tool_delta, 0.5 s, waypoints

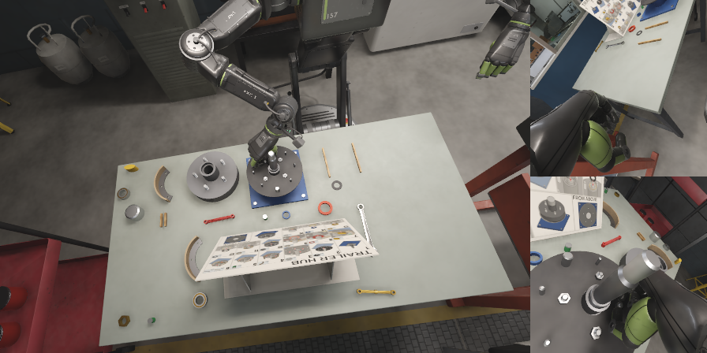R -93 837 416, 2 100 -3, -87 0 -50, 3, tips 17 34 106, 18 61 107, 6 43 68, -9 40 61, -21 40 55. L 614 746 656, 1 100 0, 54 0 84, 8, tips 18 -31 106, 18 -63 108, 7 -43 74, -10 -40 66, -22 -39 60. Base. Camera 1761, -10 91 40, 99 11 0

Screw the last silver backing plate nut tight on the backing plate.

R500501501503499390501t500499500i500498501m500500506r499500505l500499504 L501500499500500500499t500500500i500501500m500500500r500500500l501500499 B500500500
